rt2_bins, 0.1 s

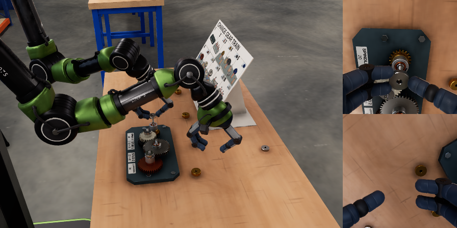R 644 -229 116, 1 0 -100, -89 45 -1, 37, tips 0 -27 129, 12 27 130, -12 27 130. L 490 2 89, 0 0 -100, 100 -4 0, 18, tips 0 18 128, 12 -16 131, -12 -17 131. Base. Camera 469 -949 698, 7 84 -53, 99 -10 -2

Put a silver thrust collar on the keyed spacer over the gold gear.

0 128 128 128 128 128 128 179 128 128 128 128 128 128 128 128 128 128 128 128 128 128 128 248 128 128 128 128 128 128 128 128 128 128 128 128
